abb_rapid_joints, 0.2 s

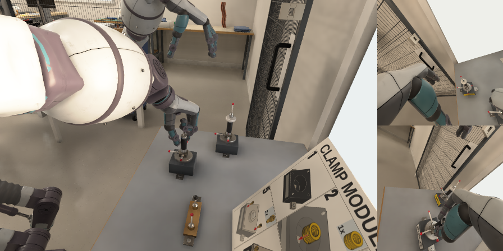R joints -18 129 51 122 71 -45 57, 710 -151 114, 3 -1 -100, 92 38 2, 9, tips 20 38 153, 24 78 154, 9 56 79. L joints 120 21 -48 101 52 -115 56, 774 14 335, 0 0 -100, -100 0 0, 119, tips 21 14 152, 30 -130 154, 6 -130 154. Torso joints 287. Base. Camera 582 -694 496, 22 83 -52, 97 -24 3
T_ROB_R: MoveAbsJ [-17.6,129.2,51.0,122.2,70.5,-45.3,57.1], vmax, fine, tool0;
T_ROB_R: g_MoveTo 8.9;
T_ROB_R: Set_thumb [20.2,37.6,152.8];
T_ROB_R: Set_index [24.2,77.9,154.2];
T_ROB_R: Set_middle [8.7,55.9,78.5];
T_ROB_L: MoveAbsJ [120.1,21.1,-48.3,100.5,51.5,-114.7,55.7], vmax, fine, tool0;
T_ROB_L: g_MoveTo 119.0;
T_ROB_L: Set_thumb [21.4,13.5,151.9];
T_ROB_L: Set_index [29.9,-129.6,153.6];
T_ROB_L: Set_middle [5.8,-130.1,154.5];
Set_torso [287.3];
Set_base [0.0,0.0,0.0];

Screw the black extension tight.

T_ROB_R: g_MoveTo 11.0;
T_ROB_R: Set_thumb [20.4,36.5,152.8];
T_ROB_R: Set_index [24.2,79.9,154.2];
T_ROB_R: Set_middle [8.8,54.9,85.5];
Set_base [0.0,0.2,0.0];
